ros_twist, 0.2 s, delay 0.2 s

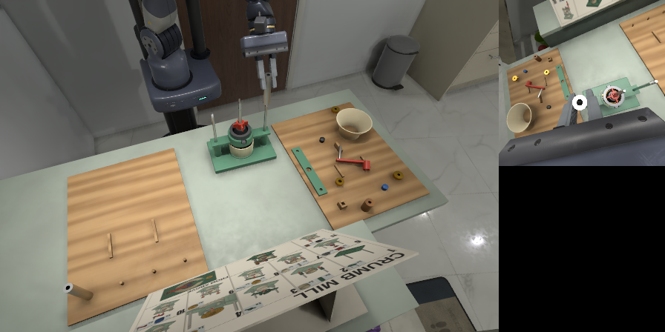R 503 211 1110, 57 -7 -82, -13 -99 0, 18. Base. Camera 1039 -62 1582, -53 22 -82, 38 93 0

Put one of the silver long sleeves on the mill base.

twist: {linear: {x: -0.001, y: -0.002, z: -0.093}, angular: {x: 0.00, y: 0.00, z: 0.00}}
gripper: {position: 0.012}
cmd_vel: {linear: {x: 0.000, y: 0.000}, angular: {z: 0.00}}
